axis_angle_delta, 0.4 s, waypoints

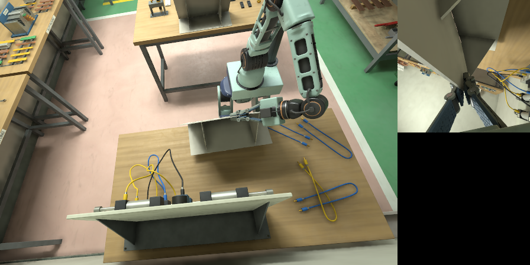R 343 -140 298, -32 -77 -55, 85 2 -53, 2. Base. Camera 740 -250 967, -46 -6 -89, 8 99 -11

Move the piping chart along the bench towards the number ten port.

position: -1.9 -14.3 -0.2; rotation: -0.21 0.54 -0.82 1.2; gripper: 0.0
base: 0.0 0.0 0.0
